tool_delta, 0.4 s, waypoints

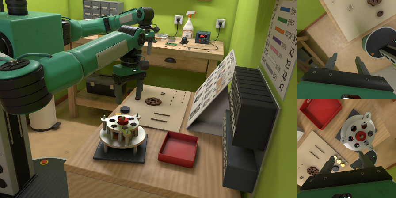R -48 347 783, 0 100 0, -74 0 -67, 79. L -10 320 1340, 0 100 0, -84 0 -54, 60. Camera 503, 2 41 91, 100 -6 0

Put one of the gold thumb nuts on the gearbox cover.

R472465506501500471491 L500500500
